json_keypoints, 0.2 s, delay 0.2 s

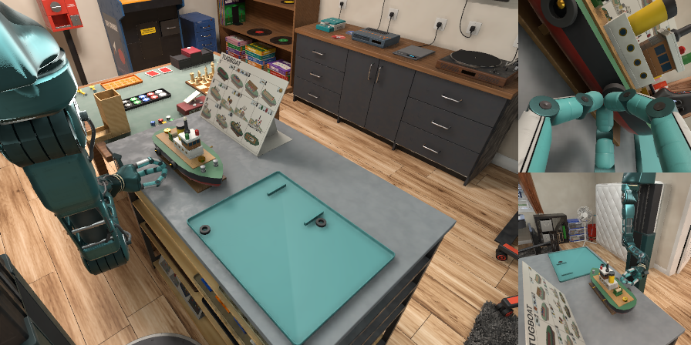R 381 353 897, 99 -2 -14, 5 -87 50, 2, tips 0 -11 150, 7 4 149, -8 5 149. Base. Camera 42 -527 1586, 52 58 -63, 75 -67 0
{"arm": {"points": [262.4, 356.0, 913.6, 380.5, 363.2, 891.0, 381.7, 343.7, 902.1], "thumb": [0.0, -10.8, 149.9], "index": [7.4, 4.3, 148.8], "middle": [-8.0, 4.6, 148.6]}, "base": [0.0, 0.0, 0.000]}

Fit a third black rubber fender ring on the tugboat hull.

{"arm": {"points": [276.1, 355.9, 912.9, 394.0, 368.1, 887.3, 395.8, 338.7, 904.1], "thumb": [0.0, -15.8, 152.3], "index": [12.8, 7.7, 152.7], "middle": [-13.5, 8.1, 152.5]}}
